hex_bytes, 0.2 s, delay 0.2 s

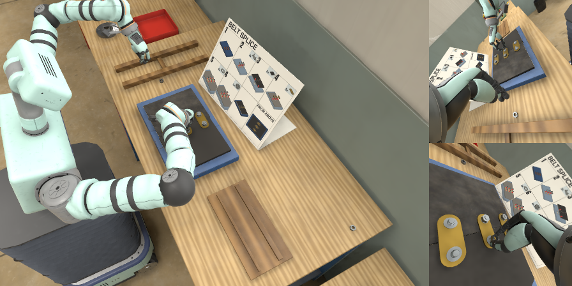R -98 966 712, 0 100 0, 47 0 88, 5, tips 13 27 104, 13 52 105, 6 38 54. L -276 884 965, -1 100 0, -78 -1 63, 0, tips 11 -49 99, 17 -33 102, 4 -37 102. Base. Camera 1887, 0 83 55, 100 0 0

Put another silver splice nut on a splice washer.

80880581B800800800FFF800800800800800800800800800800800800800800800FFF800800800800800800800800800800800800
